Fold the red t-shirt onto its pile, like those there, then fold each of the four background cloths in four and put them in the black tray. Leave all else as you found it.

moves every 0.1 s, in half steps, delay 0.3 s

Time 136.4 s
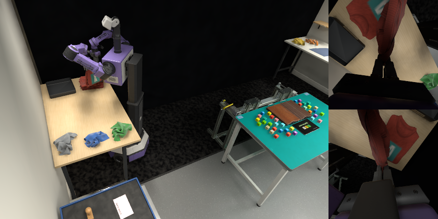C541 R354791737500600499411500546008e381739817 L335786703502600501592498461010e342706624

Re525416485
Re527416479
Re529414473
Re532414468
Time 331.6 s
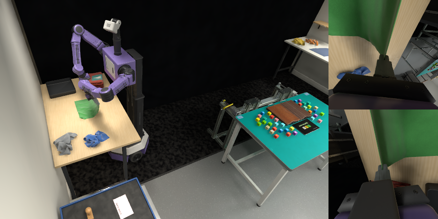C541 R352826685542590507418541459002e323705725 L381823620548588497581457540002e417755569

hold
hold
R490508498502500498500 L490508496502498498500
R480510493 L480508491504498498500
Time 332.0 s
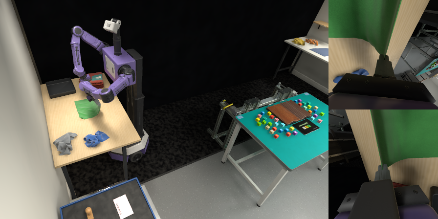C541 R354827685543590507419542459002e322706724 L382825620549587498580456540002e417756569

R467514488502500496500 L469512486506498498500
R457516484502500494500 L459514482508498498500
R449522479504500494500 L453518478508498496500
R447528475504498492500 L447522475508498494500
R447534473506498492500 L447530473508498492500
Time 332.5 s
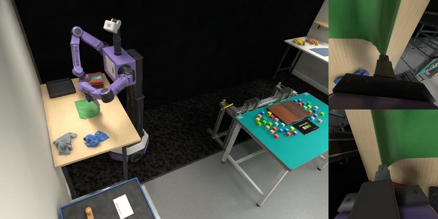C541 R350828684545589508420544460002e320709724 L379825619550587501579454540002e415757569

R451538474506500490500 L449538471506498490500
R451544474507500488500 L451544472506500490500
R453546474507500488500 L453546472506500490500
R453548474507500488500 L455548472506500490500
